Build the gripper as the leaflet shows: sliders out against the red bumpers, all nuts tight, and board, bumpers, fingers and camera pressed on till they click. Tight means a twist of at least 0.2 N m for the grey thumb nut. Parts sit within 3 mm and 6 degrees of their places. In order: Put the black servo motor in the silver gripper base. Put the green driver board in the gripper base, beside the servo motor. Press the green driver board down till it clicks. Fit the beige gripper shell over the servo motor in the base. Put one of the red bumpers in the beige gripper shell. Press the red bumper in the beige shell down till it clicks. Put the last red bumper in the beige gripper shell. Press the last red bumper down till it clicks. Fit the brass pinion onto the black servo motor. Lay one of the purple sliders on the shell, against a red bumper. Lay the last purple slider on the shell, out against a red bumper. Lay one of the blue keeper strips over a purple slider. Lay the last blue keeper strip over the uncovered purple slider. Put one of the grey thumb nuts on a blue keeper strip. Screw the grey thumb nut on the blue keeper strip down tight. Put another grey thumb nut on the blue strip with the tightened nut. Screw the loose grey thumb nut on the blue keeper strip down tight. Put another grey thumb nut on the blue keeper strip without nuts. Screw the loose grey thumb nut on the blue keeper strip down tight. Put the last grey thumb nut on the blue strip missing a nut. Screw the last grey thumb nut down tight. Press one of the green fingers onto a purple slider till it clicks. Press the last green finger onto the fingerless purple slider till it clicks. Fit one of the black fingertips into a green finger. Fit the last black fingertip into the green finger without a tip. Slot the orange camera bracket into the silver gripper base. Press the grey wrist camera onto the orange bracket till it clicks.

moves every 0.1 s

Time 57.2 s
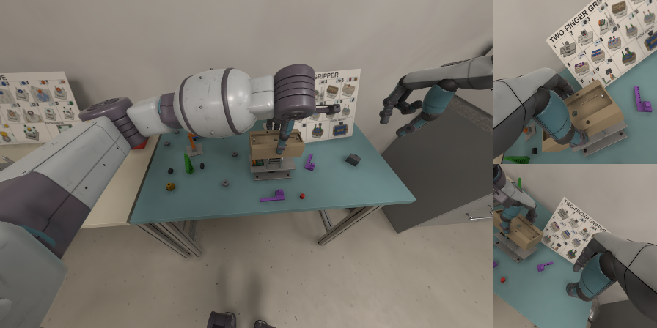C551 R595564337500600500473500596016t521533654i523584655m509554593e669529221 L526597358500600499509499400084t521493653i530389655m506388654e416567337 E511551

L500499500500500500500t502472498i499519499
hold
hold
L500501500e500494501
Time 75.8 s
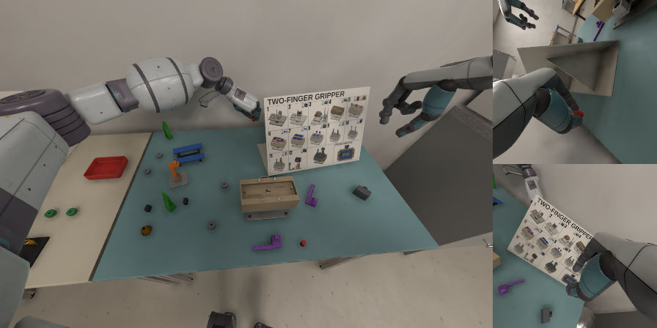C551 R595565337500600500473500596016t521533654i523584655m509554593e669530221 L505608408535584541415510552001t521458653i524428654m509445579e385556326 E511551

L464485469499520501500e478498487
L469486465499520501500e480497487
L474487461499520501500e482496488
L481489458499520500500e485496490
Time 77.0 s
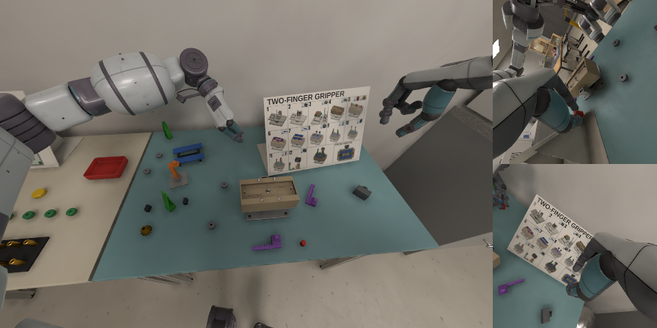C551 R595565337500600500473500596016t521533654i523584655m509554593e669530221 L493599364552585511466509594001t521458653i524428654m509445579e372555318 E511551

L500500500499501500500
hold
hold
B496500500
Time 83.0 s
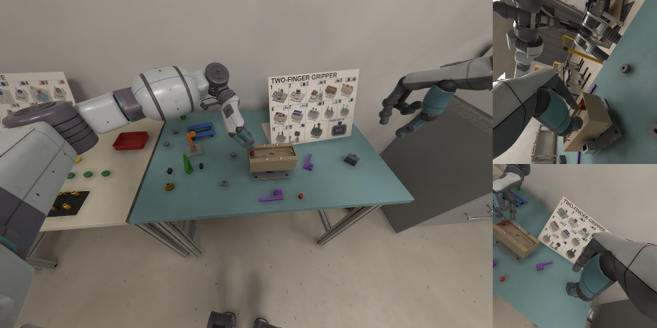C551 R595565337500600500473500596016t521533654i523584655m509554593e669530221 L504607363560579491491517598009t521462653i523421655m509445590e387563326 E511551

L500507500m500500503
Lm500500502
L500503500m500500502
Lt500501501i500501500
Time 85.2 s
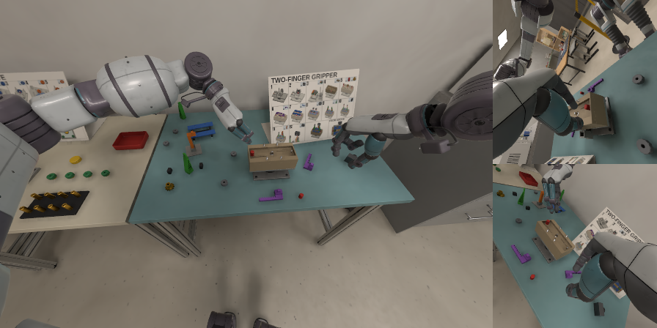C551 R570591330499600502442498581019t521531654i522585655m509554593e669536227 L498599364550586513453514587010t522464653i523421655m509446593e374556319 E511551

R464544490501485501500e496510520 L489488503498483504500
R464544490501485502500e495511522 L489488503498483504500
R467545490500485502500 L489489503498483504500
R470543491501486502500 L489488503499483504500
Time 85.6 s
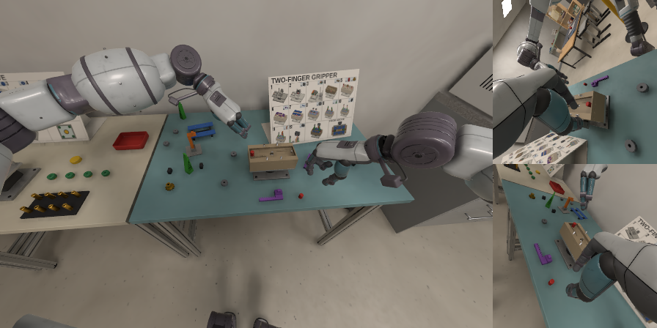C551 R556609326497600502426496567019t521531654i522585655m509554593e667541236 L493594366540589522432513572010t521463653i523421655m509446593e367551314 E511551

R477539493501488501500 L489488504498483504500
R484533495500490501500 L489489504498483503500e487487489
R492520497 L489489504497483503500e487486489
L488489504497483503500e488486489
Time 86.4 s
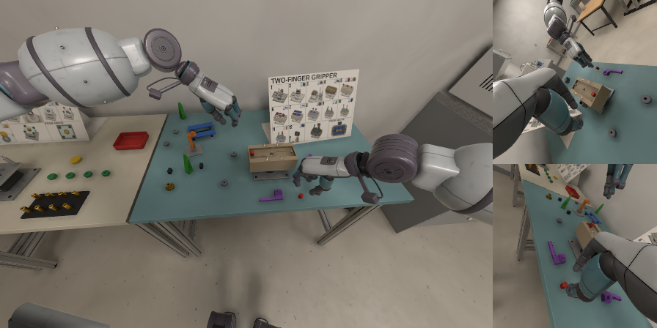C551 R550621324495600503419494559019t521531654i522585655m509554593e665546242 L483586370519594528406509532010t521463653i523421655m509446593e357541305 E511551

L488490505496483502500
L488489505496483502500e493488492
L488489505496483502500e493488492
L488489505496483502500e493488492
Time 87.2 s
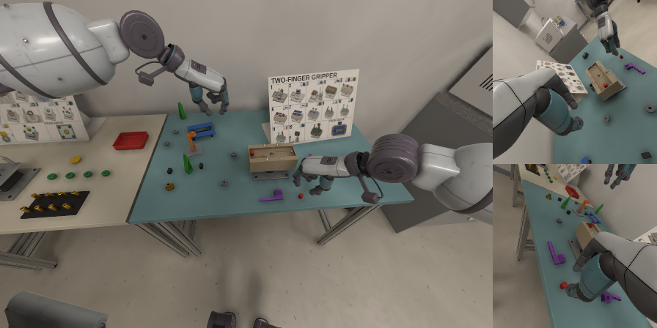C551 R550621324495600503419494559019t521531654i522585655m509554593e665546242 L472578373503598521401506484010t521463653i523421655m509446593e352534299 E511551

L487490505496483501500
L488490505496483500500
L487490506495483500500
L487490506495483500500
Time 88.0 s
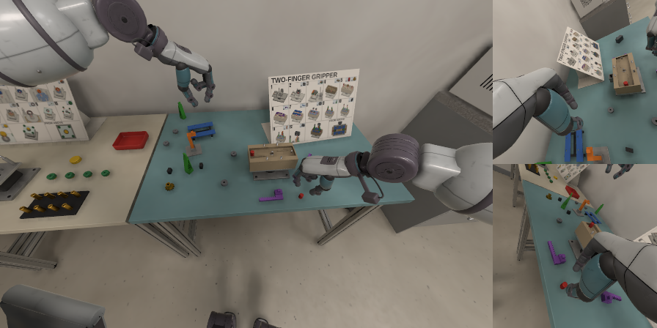C551 R550620324495600503419494559019t521531654i522585655m509554593e665546242 L461570377498600507420503440010t521463653i523421655m509446593e349529294 E511551

L487490506496483499500
L486491506496483498500
L486491506497483498500
L486492505497484498500
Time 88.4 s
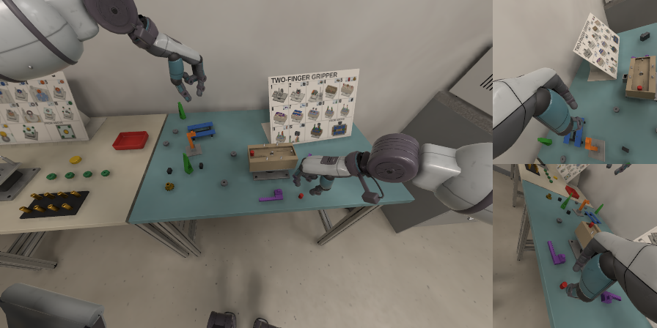C551 R550620324495600503419494559019t521531654i522585655m509554593e665546242 L456566379500600501437501423010t521463653i523421655m509446593e347528292 E511551

L492494503498490499500
hold
L501500500
hold
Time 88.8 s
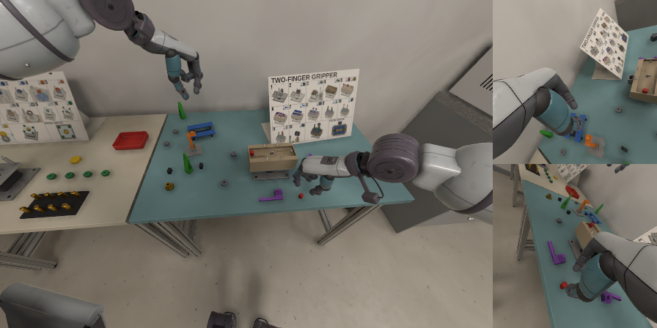C551 R550620324495600503419494559019t521531654i522585655m509554593e665546242 L454565379501600500441500419010t521463653i523421655m509446593e347528292 E511551

hold
hold
R500511500
R500522500e498505504
R500527499499499500500
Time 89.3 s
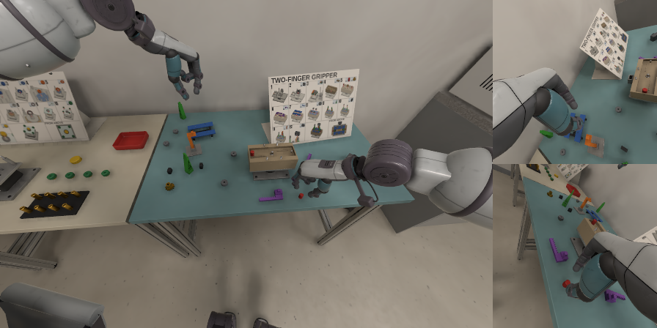C551 R550626324495600503419495559019t521531654i522585655m509554593e665548243 L454565379500600500441500419010t521463653i523421655m509446593e347528292 E511551

R501523500
R500519500500500500500
R500513500
R500507499
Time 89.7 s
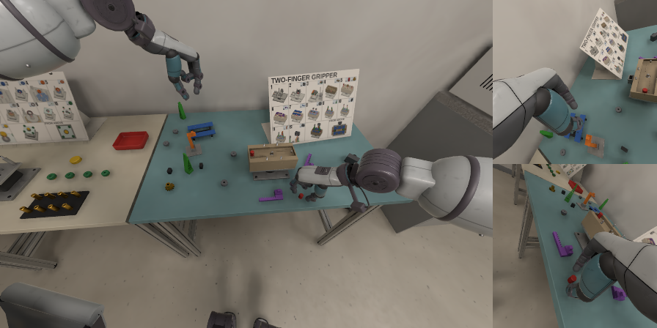C551 R550633324495600503419495558019t521531654i522585655m509554593e664550244 L454565379500600500441500419010t521463653i523421655m509446593e347528292 E511551

hold
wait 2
Rt501505500i501494500
Rt501507500i501492500
hold
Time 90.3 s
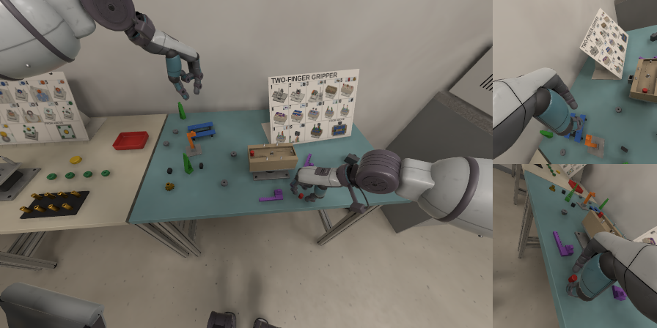C551 R550633324495600503419495558013t521534654i523580656m509554593e664551244 L454565379500600500441500419010t521463653i523421655m509446593e347528292 E511551

Rt500505500i501492500
Rt500505500i501493500
Rt500505500i501493500
Rt500505500i501493500
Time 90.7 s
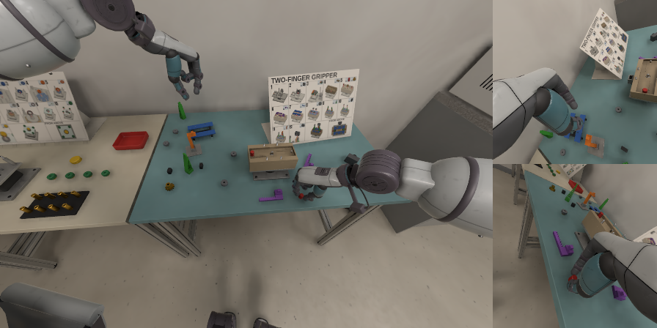C551 R550633324495600503419495558003t522540654i524573656m509554593e664551244 L454565379500600500441500419010t521463653i523421655m509446593e347528292 E511551

Rt500503499i501495499
Rt500506498i501492497m500500498
Rt501509496i502489495m500499496
Rt501511497
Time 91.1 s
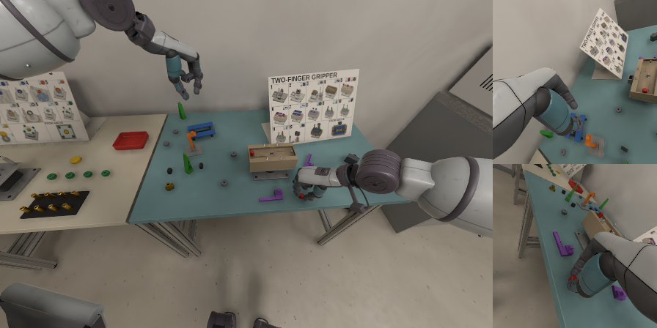C551 R550633324495600503419495558002t522540653i524570655m509554591e664551244 L454565379500600500441500419010t521463653i523421655m509446593e347528292 E511551

R500497500t501512497i502489497m500500496
R500493500i501490497m500500496
R500489500t501511497m500500496
R500485500i501489496m500500496
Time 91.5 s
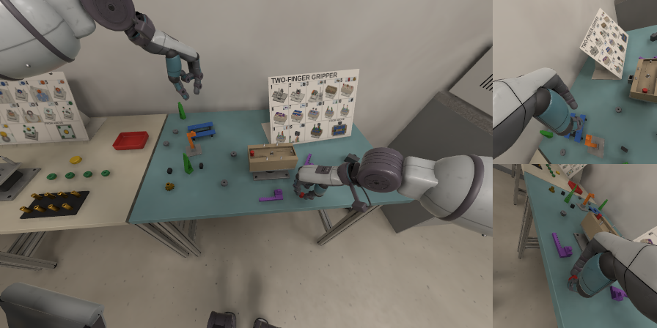C551 R550631324495600503419495558000t521541653i524571655m509554586e664550243 L454565379500600500441500419010t521463653i523421655m509446593e347528292 E511551

R500480500
R500482500m500500496
R500490500
R500498500i502489497m500501497
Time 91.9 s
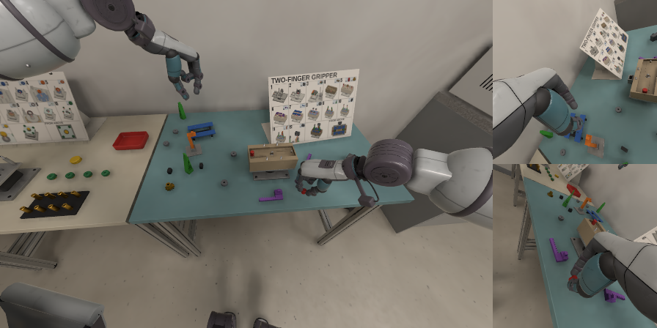C551 R551624324496600503419495558000t521541653i524570655m509554581e665548242 L454565379501600500441500419010t521463653i523421655m509446593e347528292 E511551

hold
hold
Rm500501498
hold
hold
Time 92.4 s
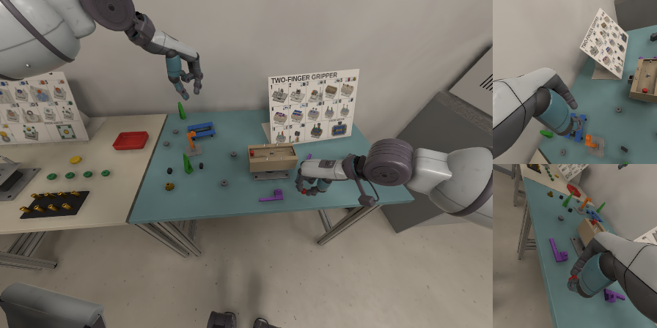C551 R550624324496600503419495558002t521541653i525570656m509556578e665548243 L454565379500600500441500419010t521463653i523421655m509446593e347528292 E511551

hold
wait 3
R499487503499506500500
R498475507498513499500e499491505
R497468513498516499500e497487511
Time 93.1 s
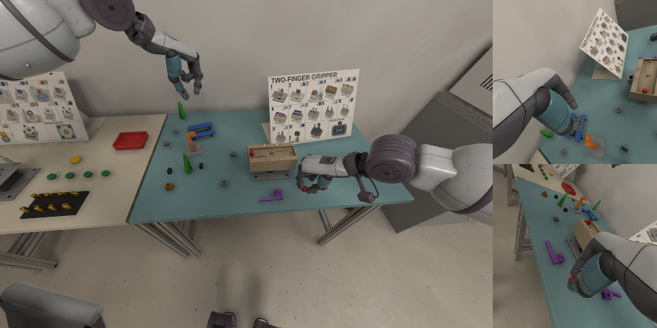C551 R550620325496600501424496565002t521541653i525570656m509556578e664546243 L454565379500600500441500419010t521463653i523421655m509446593e347528292 E511551

R496470518497516499500t502510497
R496474523497517499500
R495477527497517499500
R494481530498517499500
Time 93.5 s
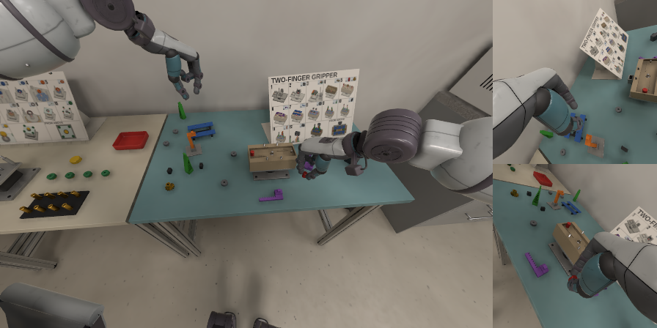C551 R549609333497600498441500581002t522541653i525570656m509556578e662542251 L454565379500600500441500419010t521463653i523421655m509446593e347528292 E511551

R493484531498517499500
R494487533498517499500
R494490533497516499500e483495533
R494493534497516499500e482494533
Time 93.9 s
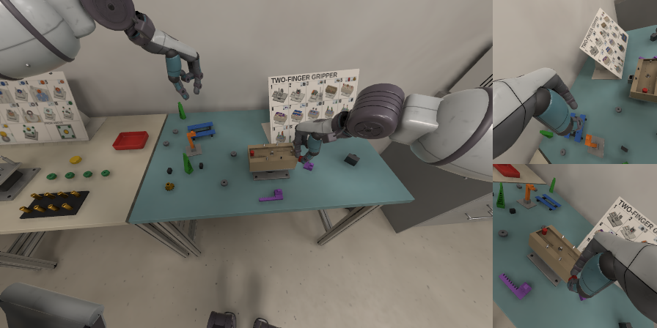C551 R546603346497600494462504592002t522541653i525570656m509556578e656541264 L454565379500600500441500419010t521463653i523421655m509446593e347528292 E511551

R494497534498516499500e483496531
R494502530498515500500e483500528
R495506525498513500500
R497509518499511500500
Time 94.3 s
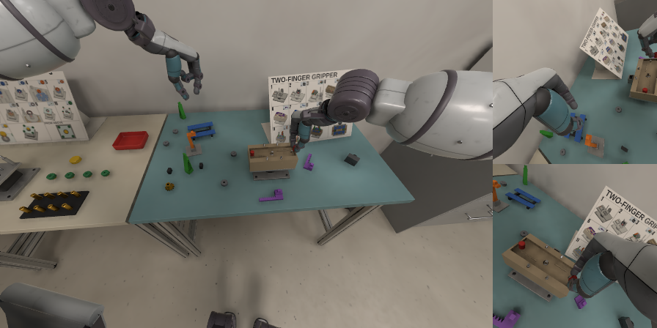C551 R544603358495599491482508598002t522541653i525570656m509556578e649540275 L454565379500600500441500419010t521463653i523421655m509446593e347528292 E511551

R498513510500508500500
R500510504500505500500
R500503501
Rt503510497
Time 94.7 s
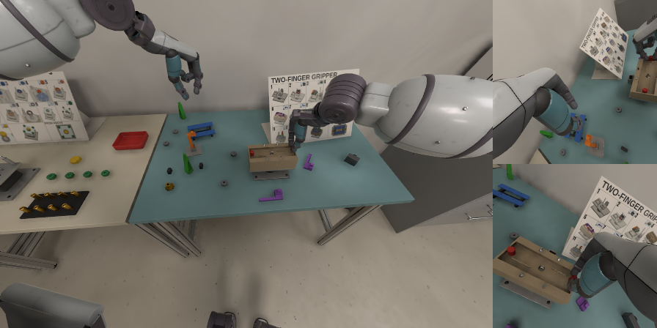C551 R543607361494599490490509599002t522541653i525570656m509556578e647542278 L454565379500600500441500419010t521463653i523421655m509446593e347528292 E511551

hold
hold
R500501500501500500500
R500502499502500500500
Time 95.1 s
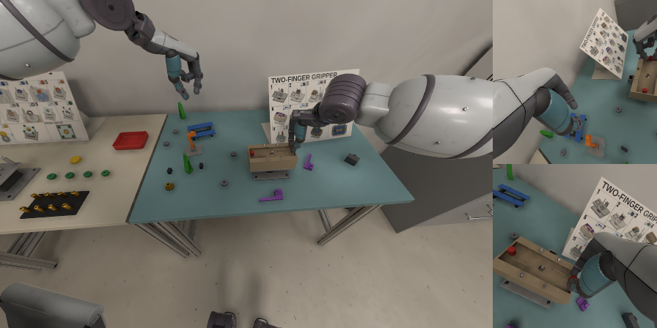C551 R543607361494599491490508599002t523541653i525570656m509556578e647542278 L454565379500600500441500419010t521463653i523421655m509446593e347528292 E511551

R500503499
R500504499
R500505500
R500505500
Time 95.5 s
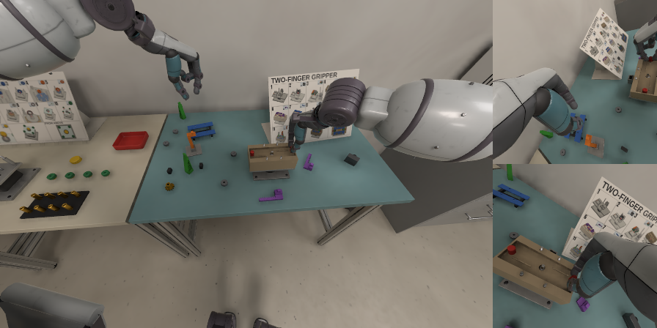C551 R543608361494600492490507599002t523541653i525570656m509556578e647543277 L454565379500600500441500419010t521463653i523421655m509446593e347528292 E511551

hold
R500501500
hold
hold
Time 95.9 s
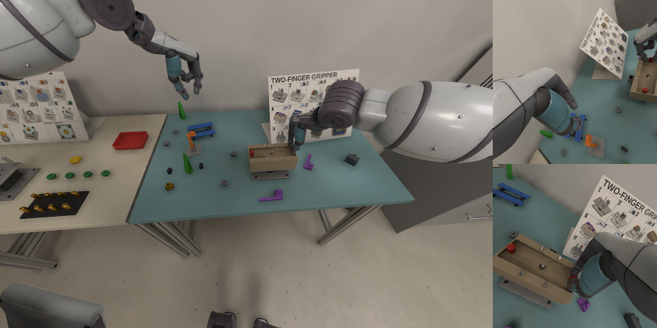C551 R543609361494600492490507599002t523541653i525570656m509556578e647544277 L454565379500600500441500419010t521463653i523421655m509446593e347528292 E511551

Rt500505499i500494498
Rt500499500i500499500
Ri500501500
hold
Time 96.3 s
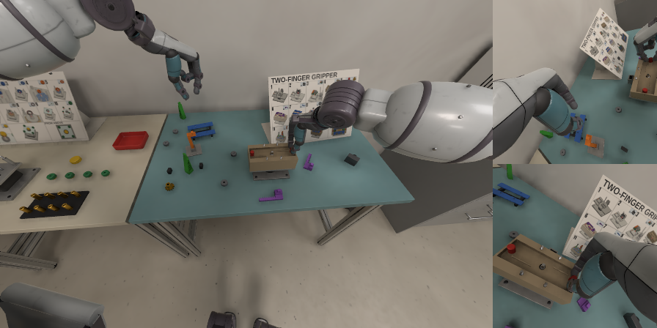C551 R543609361494600492490507599004t523539653i524571656m509556578e647544277 L454565379500600500441500419010t521463653i523421655m509446593e347528292 E511551

Rt501500500i500501500
R500499500t500499500i500501500
R500493500t500495500i499505500m500500501
R500487500t499493500i499510499m500500502
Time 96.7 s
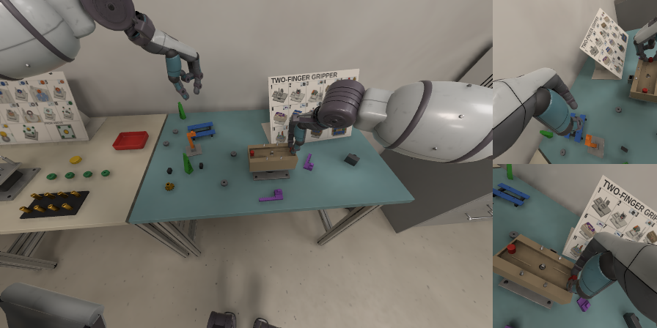C551 R543608361494600492490507599006t523538653i524573656m509556578e647544277 L454565379500600500441500419010t521463653i523421655m509446593e347528292 E511551

R500486498t499495500i499507499m500499509
R500491495t499499500m500499506
R502496487t499502500i500499500m500499509e505494493
R503500481t499503500i500499500m500500507
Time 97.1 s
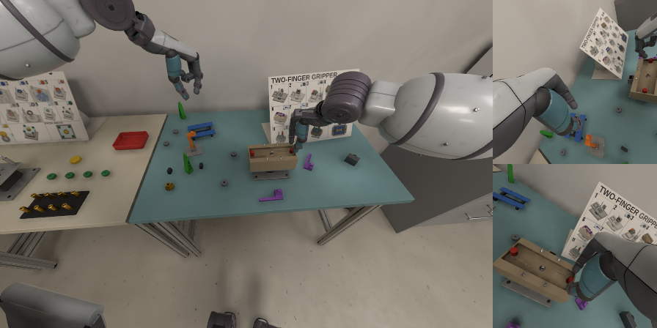C551 R543604359494600492490507599013t522534653i523580655m509554586e649542276 L454565379501600500441500419010t521463653i523421655m509446593e347528292 E511551

R503505485
R502509493
R500509499t500501500m499500502
R499507501
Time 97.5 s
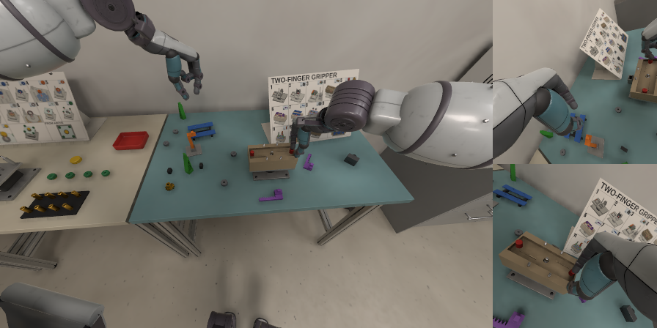C551 R544606355494600493490507599010t521536653i523579655m509554592e650542274 L454565379500600500441500419010t521463653i523421655m509446593e347528292 E511551

hold
R500506500
Ri500503501
hold
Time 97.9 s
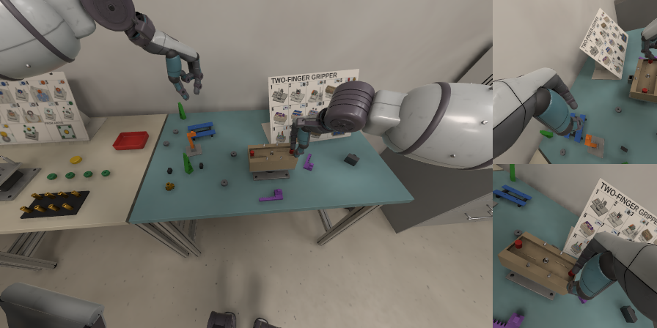C551 R544606355494600493490506599009t521537653i524577654m508554593e650543274 L454565379500600500441500419010t521463653i523421655m509446593e347528292 E511551

Ri499503501
R502498498499499499500i499504501 L496505496500502500500t500504500i499496500
R507486497 L490514487500506499500t500507500i499493500
R516472494500498499500e509484485 L484524477501509499500t500507500i499493500
R526463490501497499500i500499500e516480473 L480530470501512499500
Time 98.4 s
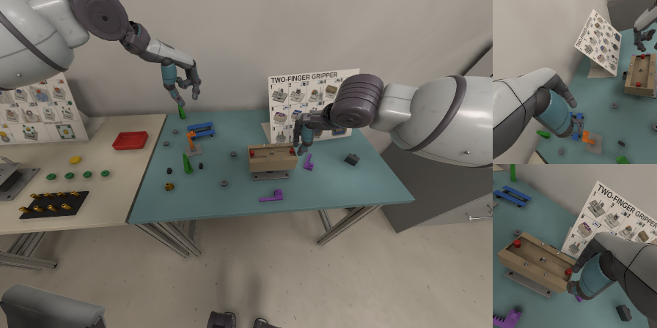C551 R547601354495600493489506599011t521537653i523581655m508554593e652540270 L451570374501600500436501423019t521469653i523415655m509446593e343531286 E511551

R534463486502496499500e519481464 L478533466501514499500
R539466485501496499500 L478536465500514499500
R541467486501496499500 L478536467500514499500
R541469486501496499500 L478537468499514499500
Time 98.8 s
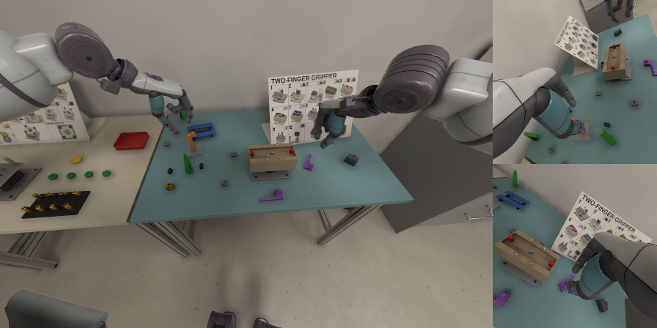C551 R562587349497600496483504598010t521537653i523580655m508554593e660534255 L443585362502600502422503437021t521471653i522413655m509446593e335536271 E511551

R541471485501496499500 L478537469499514499500
R541470485501496499500 L478537468500514499500
R542471485501496499500 L478538468500514499500
R543471485501496499500e510494458 L479538469500514499500
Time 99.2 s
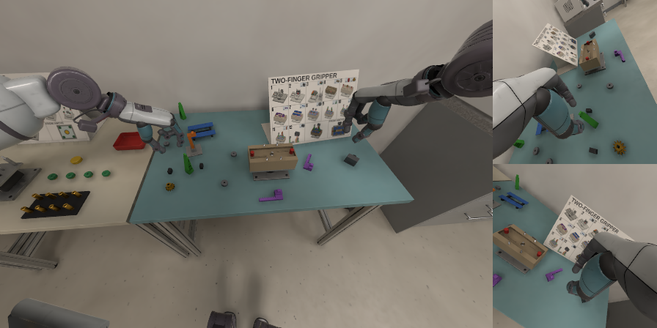C551 R579575343499600498477501597010t521537653i523580655m508554593e667533237 L434600349504600503412505453021t521471653i522413655m509446593e331538256 E511551

R541473485501496499500e508495460 L480538471499514499500
R538476486501497499500e506497464 L482538473499513499500
R528482490501498499500 L485535478500512499500
R515491496 L488532483500510500500
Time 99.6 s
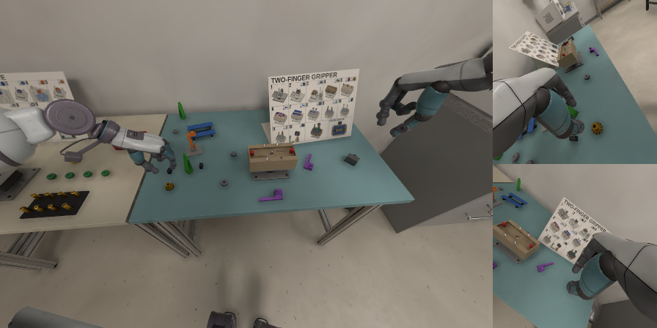C551 R594565338500600501473499596010t521537653i523580655m508554593e669530222 L427614337506600502405506470021t521471653i522413655m509446593e328538247 E511551

R504498500 L493524490499507500500
L497512497
hold
hold
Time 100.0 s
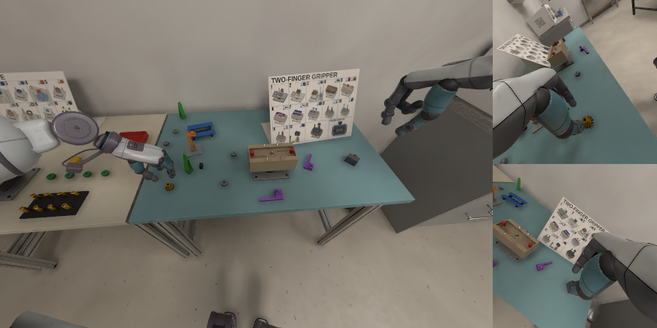C551 R595564337500600500473500596010t521537653i523580655m508554593e670530221 L425620334506600501403506476021t521471653i522413655m509446593e328538246 E511551

hold
hold
hold
L500501501
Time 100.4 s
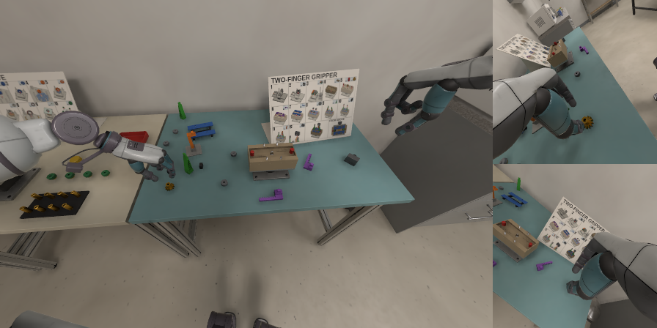C551 R595564337500600500473500596010t521537653i523580655m508554593e669530221 L425620334506600501403506476021t521471653i522413655m509446593e328538246 E511551

hold
L500501500
hold
hold
L500511500500501500500
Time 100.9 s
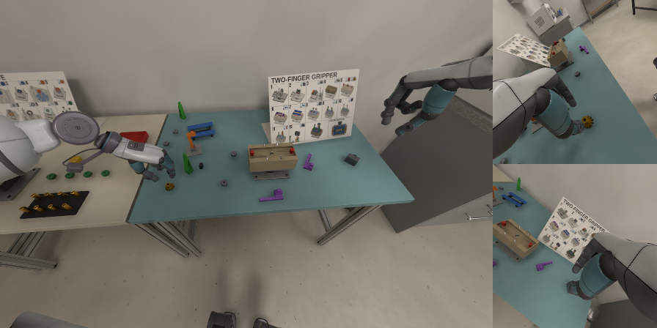C551 R595564337500600500473500596010t521537653i523580655m508554593e669530221 L425620335506600501403506476021t521471653i522413655m509446593e328538247 E511551

L501521500
L501526500
L500523500
L500517500
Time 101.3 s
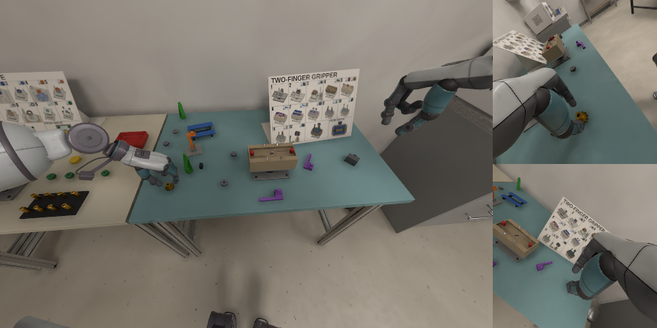C551 R595564337500600500473500596010t521537653i523580655m508554593e669530221 L425630334506600501403506477021t521471653i522413655m509446593e329539249 E511551

L500513499
hold
L500503500
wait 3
Lt500495500i500503500
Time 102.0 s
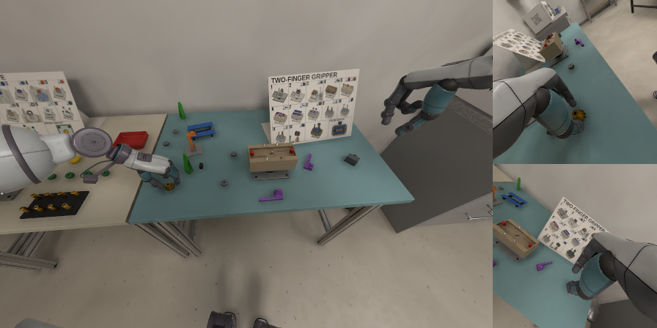C551 R595564337500600500473500596010t521537653i523580655m508554593e669530221 L425633334506600501403506477021t521471653i522413655m509446593e329540251 E511551

Lt500493500i500504500
hold
Lt500495500i501504500
Lt500495500i501504500
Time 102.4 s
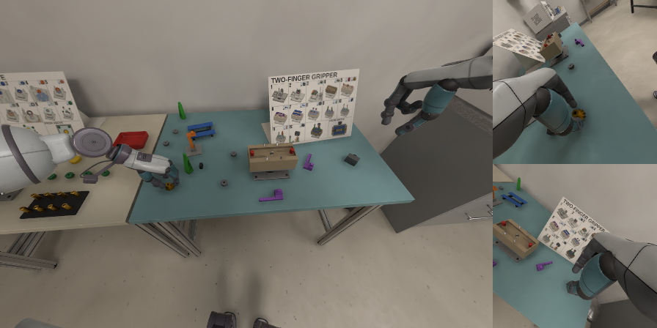C551 R595564337500600500473500596010t521537653i523580655m508554593e669530221 L425633334506600501403506477013t521464654i523417655m509446593e329540251 E511551

Lt500495500i501504500
Lt500495499i500504500
Lt500495499i500504500
L500500500t500495500i500504500
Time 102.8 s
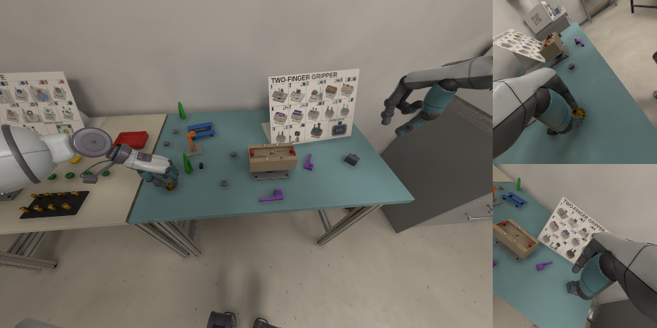C551 R595564337500600500473500596010t521537653i523580655m508554593e669530221 L425633334506600501403506477005t521459653i523422655m509446593e329540251 E511551

Lt500497500i500499500
L500499500t500499499i500502499
L500497500t500496498i501506498m500500497
L500494500t501493497i502511497m500501496
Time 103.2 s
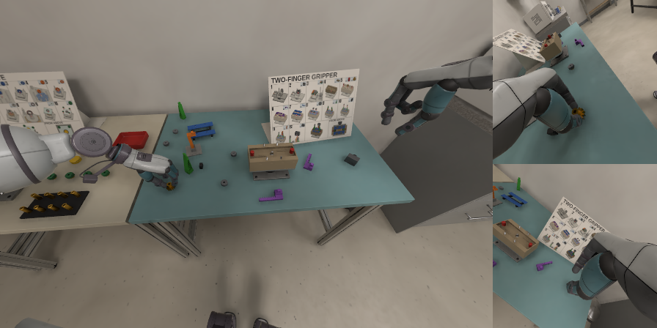C551 R595564337500600500473500596010t521537653i523580655m508554593e669530221 L425632334505600501403506477004t521458653i523423654m509446593e329540250 E511551

L500489500t501491498
L500484500m500500496
L500479500t501491498i501508498m500500496
L500482500m500500496
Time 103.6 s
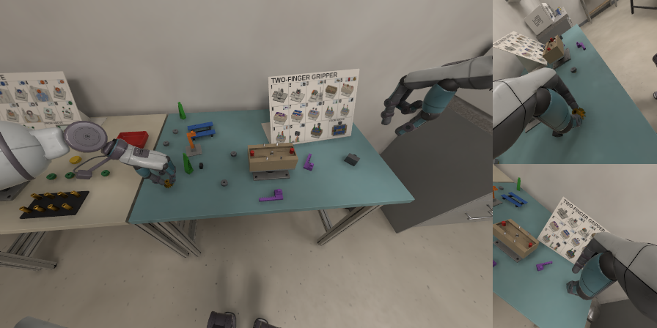C551 R595564337500600500473500596010t521537653i523580655m508554593e669530221 L425626334506600501403506477002t521457653i524424654m509446587e329539248 E511551

Lm500500496
L500498500500500500500
Lm500500496
hold
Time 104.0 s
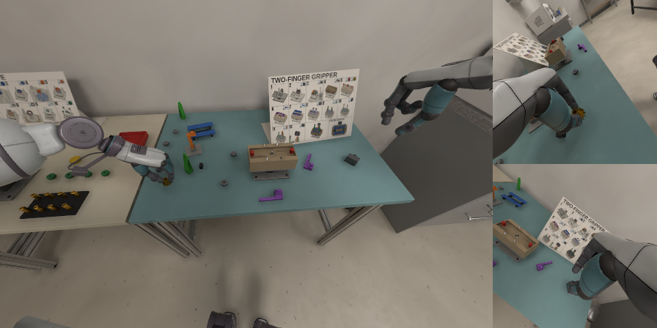C551 R595564337500600500473500596010t521537653i523580655m508554593e669530221 L425624334506600502403506477002t521457653i524424654m509446583e329538248 E511551

L502498500t502491497m500500496
L511489503500498500500
L523480506500496500500
L537475509500495501500m500498499
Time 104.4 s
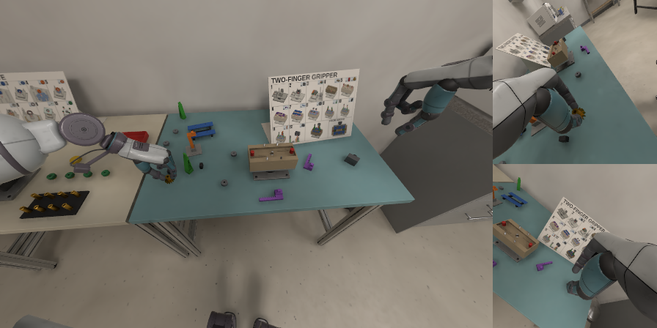C551 R595564337500600500473500596010t521537653i523580655m508554593e670530221 L429620336506600502404506474002t521457653i524424654m509446579e329539250 E511551

L546476511500494501500
L552478512500493500500e511501541
L553480513500493500500e514498544
L554481513501493500500e518496548
